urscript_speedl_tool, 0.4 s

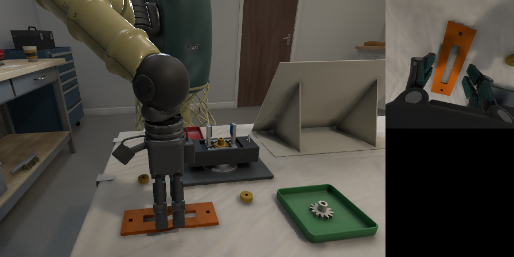R -49 298 356, 0 100 0, -14 0 99, 72. Base. Camera 334, 0 37 93, 100 1 0

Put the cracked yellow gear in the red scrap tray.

speedl(in_tool([-0.004, 0.001, -0.030, 0.00, 0.00, 0.00]), a=5)
rq_move(92)
set_base([0.000, 0.000, 0.000])
